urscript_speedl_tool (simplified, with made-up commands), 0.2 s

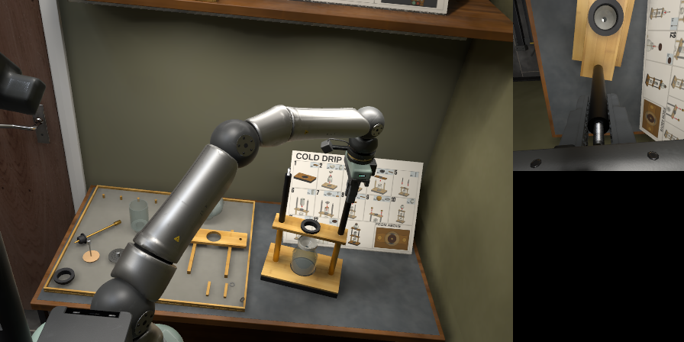R 317 804 1028, 1 100 0, 0 0 100, 17. Base. Camera 1910, 5 59 81, 100 -8 0

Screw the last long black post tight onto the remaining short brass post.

speedl(in_tool([0.000, 0.000, 0.000, 0.01, -0.01, 1.78]), a=5)
rq_move(254)
set_base([0.000, 0.000, 0.00])
